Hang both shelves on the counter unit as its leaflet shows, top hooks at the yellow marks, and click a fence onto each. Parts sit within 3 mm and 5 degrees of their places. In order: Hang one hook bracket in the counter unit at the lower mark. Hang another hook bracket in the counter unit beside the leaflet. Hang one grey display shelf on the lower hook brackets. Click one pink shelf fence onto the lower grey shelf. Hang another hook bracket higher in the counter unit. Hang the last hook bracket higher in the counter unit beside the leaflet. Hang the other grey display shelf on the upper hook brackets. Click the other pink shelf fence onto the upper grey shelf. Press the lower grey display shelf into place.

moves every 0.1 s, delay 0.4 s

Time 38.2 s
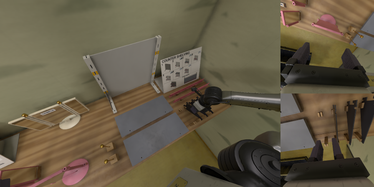C559 R597650307499600501590500543029e656565262 L402584224500600500584500554094e391522145 E465558

R502531500
R500525500
R500518499e492500519
R500509499
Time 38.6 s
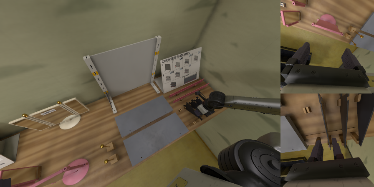C558 R604663311499600500588500547029e655565273 L404583221500600500582500557094e397521142 E465558

hold
R500500500
L500500500
hold
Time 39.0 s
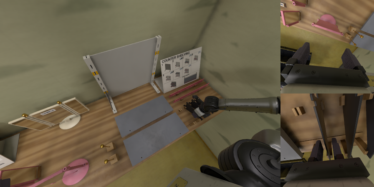C559 R604672305500600500590500543029e652567273 L402584224500600500584500554094e391522145 E465558

hold
hold
R500500500500500500471
hold
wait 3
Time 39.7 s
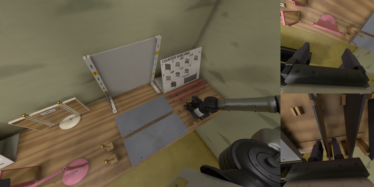C559 R604672305500600501590500543029e652567273 L402584224500600500584500554094e391522145 E465558

hold
hold
hold
hold
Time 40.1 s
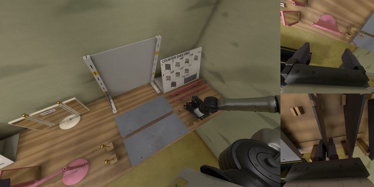C559 R604672305500600501590500543004e652567273 L402584224500600500584500554094e391522145 E465558

hold
R500494500
R499487500
R499478501
R499472501
R499467501
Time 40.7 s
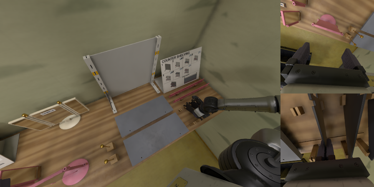C559 R604672305500600501590500543003e652567272 L402584224500600500584500554094e391522145 E465558

R498466502e507493478
R493470505
R487477509
R482485514
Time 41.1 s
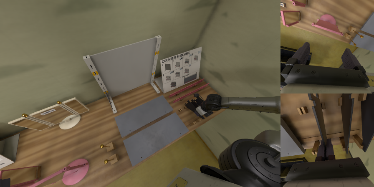C559 R604662306500600500590500543003e655563265 L402584224500600500584500554094e391522145 E465558

R477491517
R472497519
R469500521501500501500
R469500521
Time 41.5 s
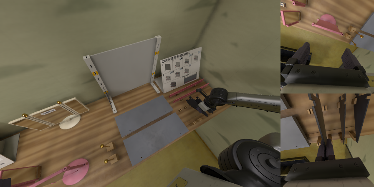C558 R598648314500600500588500547003e656561271 L404583222500600500582500557094e397520142 E465558

R469500521
R468501521
R468501522
R468501523501500500500
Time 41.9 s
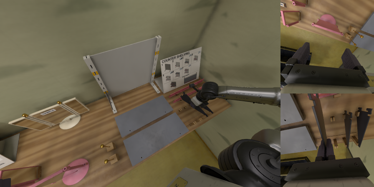C558 R587647322499600501588500547003e650566285 L404583222500600500582500557094e397520142 E465558

R469500523
R469499522
R469500522
R470501523
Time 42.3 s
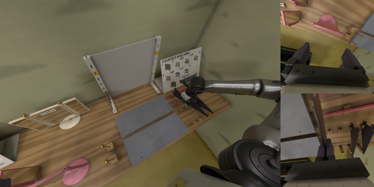C558 R573648331499600501588500547003e641570300 L404583222500600500582500557094e397520142 E465558

R472502525
R476502527e474503522
R479502530
R480503532
